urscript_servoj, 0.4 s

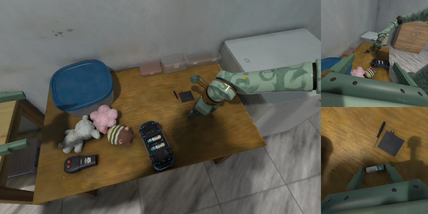R joints 101 47 -111 93 -123 44 0, 626 -233 21, 22 23 -95, 71 -71 -1, 62. L joints 31 61 -4 112 -69 72 -99, 550 236 294, 19 -95 -24, -98 -17 -9, 110. Torso joints 4. Camera 317 -16 607, 51 -13 -85, -24 -97 0
servoj([1.7693, 0.8242, -1.9361, 1.6148, -2.1422, 0.7667, -0.0076]) # right
rq_move(112) # right
servoj([0.5468, 1.0669, -0.0720, 1.9546, -1.1983, 1.2485, -1.7232]) # left
rq_move(0) # left
set_torso([0.004])

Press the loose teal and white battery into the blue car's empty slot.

servoj([1.7642, 0.8086, -1.9574, 1.5915, -2.1354, 0.7361, 0.0061]) # right
servoj([0.5480, 1.0649, -0.0762, 1.9507, -1.1996, 1.2497, -1.7264]) # left
set_torso([0.005])
